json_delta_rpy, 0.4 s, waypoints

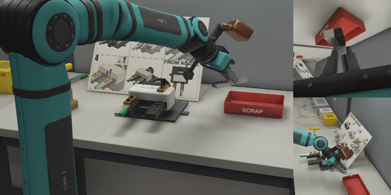R 682 -301 123, 53 -50 -68, 69 73 0, 21. Base. Camera -666 -395 536, 91 25 -34, 26 -97 -2

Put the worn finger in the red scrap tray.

{"arm": {"position": {"x": 59.6, "y": -77.8, "z": -29.8}, "rotation": {"roll": -0.2, "pitch": -0.2, "yaw": -14.8}, "grip": 0.00}, "base": {"forward": 0.1, "left": 0.0, "turn_left": 0.0}}
